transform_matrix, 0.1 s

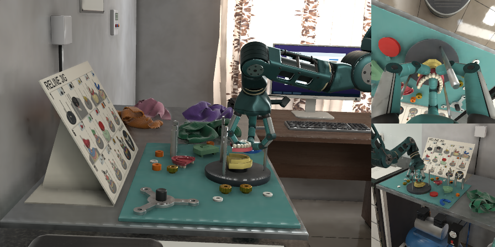R 464 -145 78, 0 0 -100, 50 87 0, 15, tips 0 -15 136, 13 8 136, -15 9 136. Base. Camera 984 862 400, -32 -92 -23, -95 32 3
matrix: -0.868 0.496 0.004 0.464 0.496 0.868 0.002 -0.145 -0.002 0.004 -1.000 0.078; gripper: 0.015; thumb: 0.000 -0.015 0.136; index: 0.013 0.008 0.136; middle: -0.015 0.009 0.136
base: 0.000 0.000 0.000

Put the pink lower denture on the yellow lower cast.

matrix: -0.869 0.495 0.003 0.465 0.495 0.869 0.003 -0.146 -0.001 0.004 -1.000 0.077; gripper: 0.000; thumb: 0.000 -0.013 0.135; index: 0.008 0.009 0.134; middle: -0.006 0.004 0.129
